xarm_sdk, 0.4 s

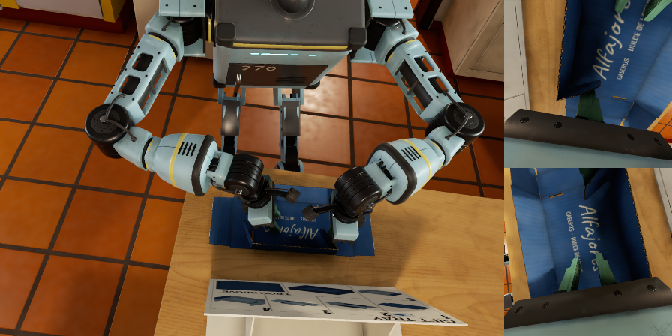R 505 -26 17, 4 43 -90, 99 -10 0, 30. L 550 105 26, 0 0 -100, -99 10 0, 0. Base. Camera 982 -192 942, -56 11 -82, 6 99 9
right.set_servo_cartesian([505.0, -26.5, 16.6, 179.9, -25.3, 84.3])
right.set_gripper_position(231)
left.set_servo_cartesian([550.2, 105.3, 26.4, 180.0, -0.3, -95.7])
left.set_gripper_position(0)
base.move(0.0, 0.0, 0.0)

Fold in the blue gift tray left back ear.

right.set_servo_cartesian([505.1, -26.4, 4.7, 180.3, -24.8, 84.1])
right.set_gripper_position(232)
left.set_servo_cartesian([560.9, 89.8, 25.5, 179.9, -0.3, -95.8])
left.set_gripper_position(2)
base.move(-0.1, 0.1, 0.0)
